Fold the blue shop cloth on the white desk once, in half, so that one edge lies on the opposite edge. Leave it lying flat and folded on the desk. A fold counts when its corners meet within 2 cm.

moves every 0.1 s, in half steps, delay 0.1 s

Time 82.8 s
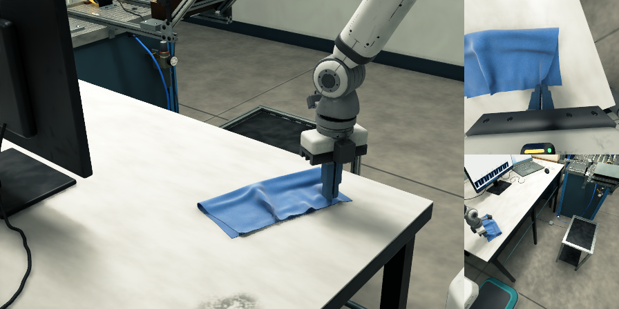C527 R539647494497600498592503540003e587512465

R517478508497500511500
R521480509495500512500
R522486511493500512500
R522492511493500512500
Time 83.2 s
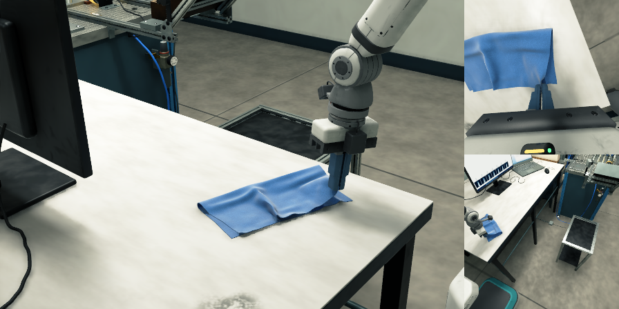C527 R543643495489599495591512540003e593510464

R520500511495500512500
R515504510496500509500
R510508508
R507508504
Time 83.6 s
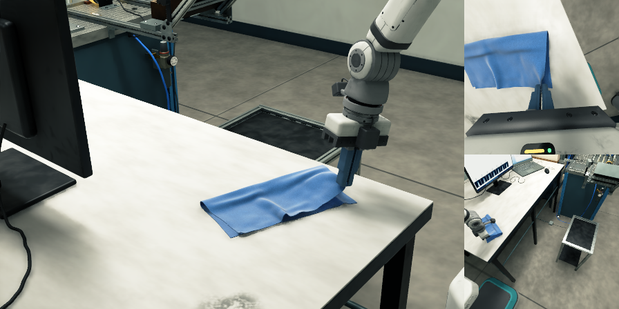C527 R546643497482598491590520540003e597509466

hold
R502500499501500502500
hold
R500500500
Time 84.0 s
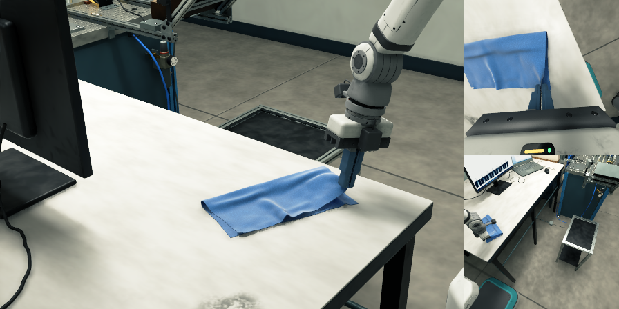C527 R547643498481598492589521540003e596509466

hold
hold
R499504498
R500508494
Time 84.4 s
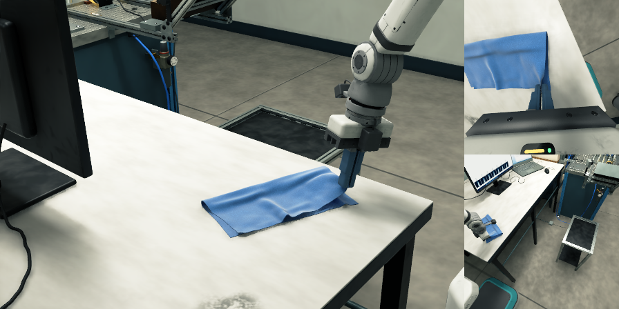C527 R547644498481598492589521540003e597509466

R500514492499502498500
R499516490
R500518492500500500500
R500516494
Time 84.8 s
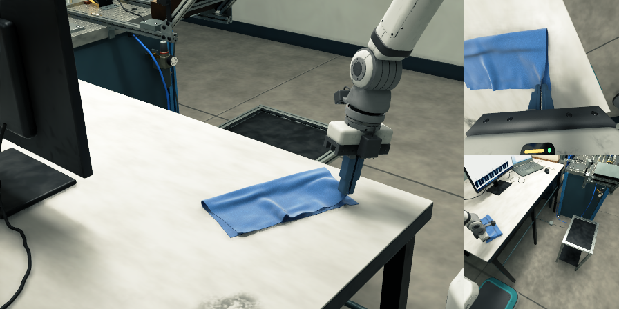C527 R547647496482598492590520539003e595510467

R501514496
R499510498
hold
hold
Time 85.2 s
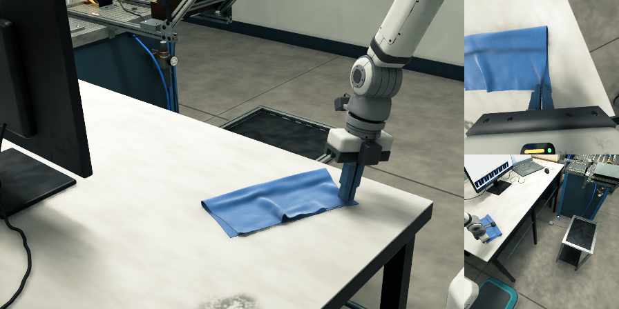C527 R547649495481598492590520539003e593511469

hold
R500500500500500500510
R500500500500500500509
hold
hold
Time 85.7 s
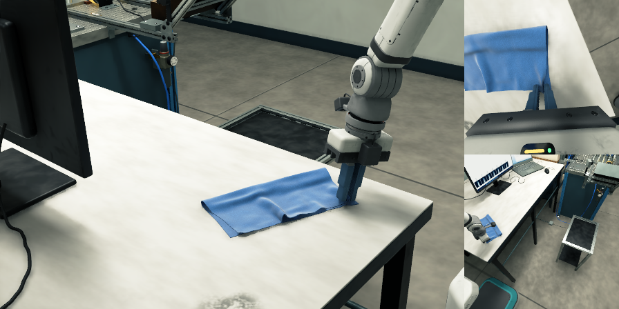C527 R547649495481598492590520539013e592511469

R504500501501500496507
R514500505504500491500
R521500507506500484513
R523500508509500481500
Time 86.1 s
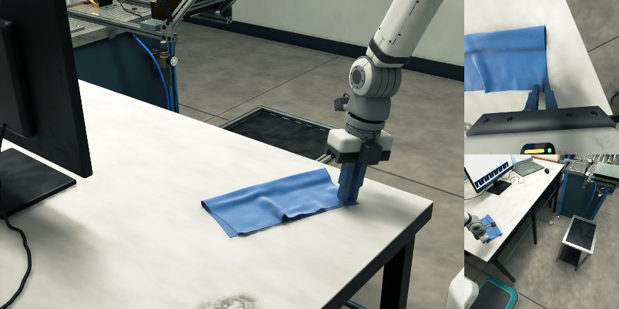C527 R548649496484598493590517540014e592511469

R523500508509500481509
R523498508508500483500
R519490507505500488516
R514476506502500493500
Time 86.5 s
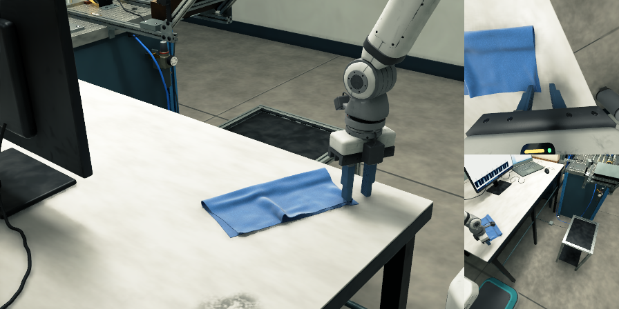C527 R553649497497600499592503540032e592511467

R509460502501500498540
R500444500500500500540
R483428492500500500540
R465414485500500500540
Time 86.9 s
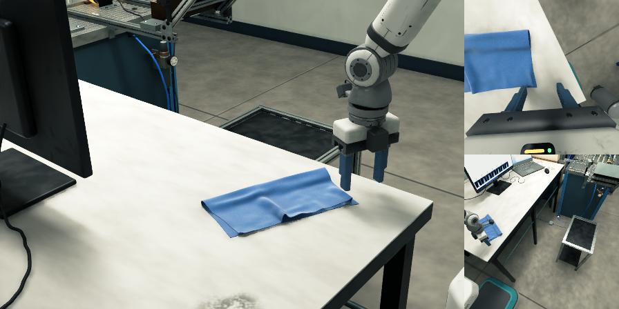C527 R554642498500600500592500540066e597508463

R446414476500500500536
R428424470
R414442466
R406456459
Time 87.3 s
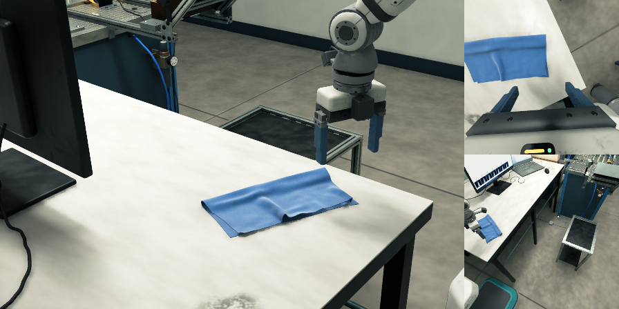C527 R544625494500600501592500540102e603506455

R406470459
R413480462498500501500
R427490468
R446496476
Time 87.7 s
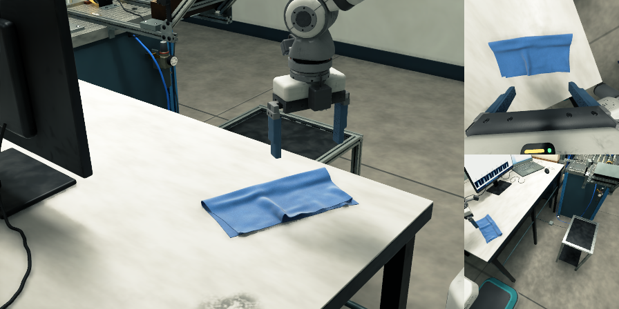C527 R526617486500600500592500540110e596507454

R467498486
R486500494
hold
hold
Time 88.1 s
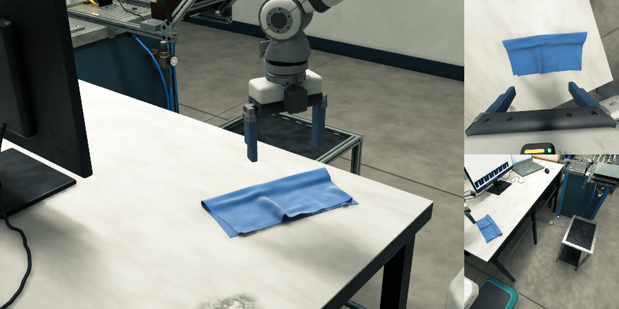C527 R518617482500600500592500540110e591509454

hold
R521504509500500500460
R544512517500500500460
R572524530500498500460
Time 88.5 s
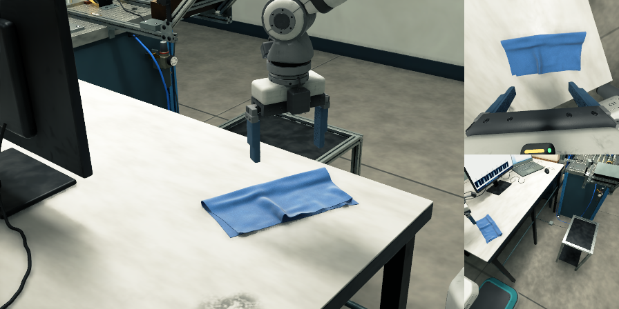C527 R520618483500600500592500540105e592508454

R593536537500498500460
R600552541500500500460
R595564538500500500460
R577572531501500498466
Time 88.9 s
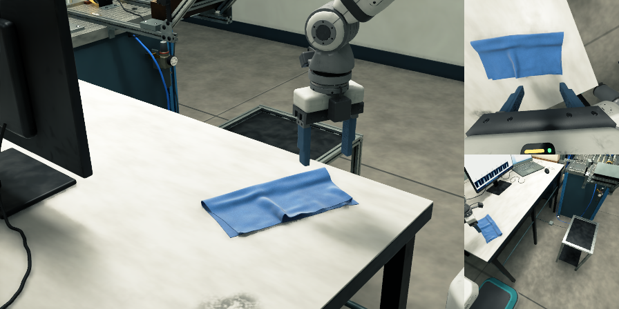C527 R539626491499600499592501540069e599507455

R558574521
R535562513
R521546507
R509524504
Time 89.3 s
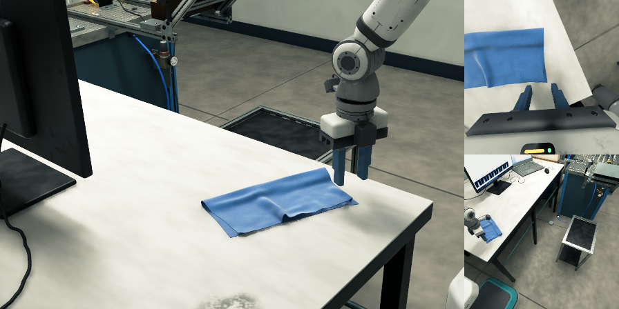C527 R549640495500600500591500540040e596508461

hold
hold
hold
R499512502499500504486
R495524505498500509500
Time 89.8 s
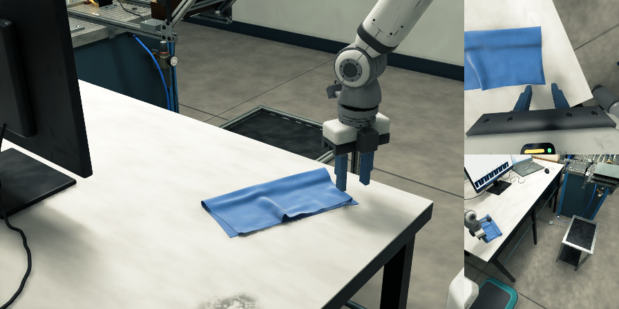C527 R550642495500600500591500540040e595509462

R496530507496500509500
R496528507496500509500
R498520507
R499514504
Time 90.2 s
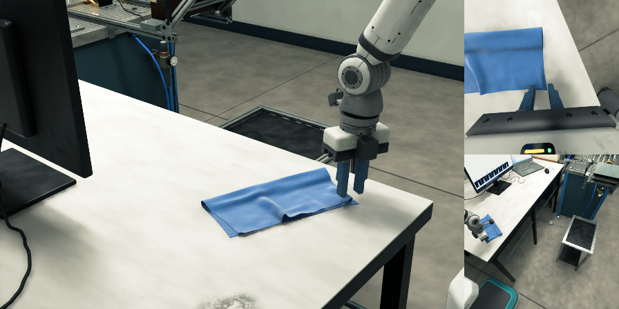C527 R549648496494600498591506541026e592511466

R499510502
R500506500500500500491
R498502499
R493500496500500500484
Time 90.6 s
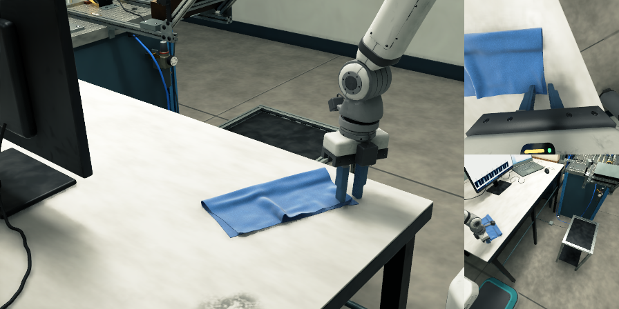C527 R549650497493600497591507541026e590512468

R491500496
R491500496500500500490
R493498496
R493498496
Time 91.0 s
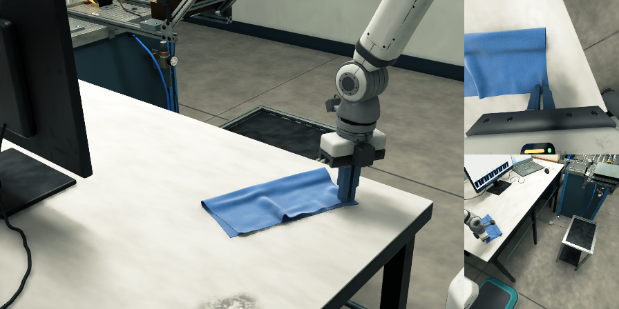C527 R547650496493600497591507540003e589512468

R495496497
R499496498
hold
hold
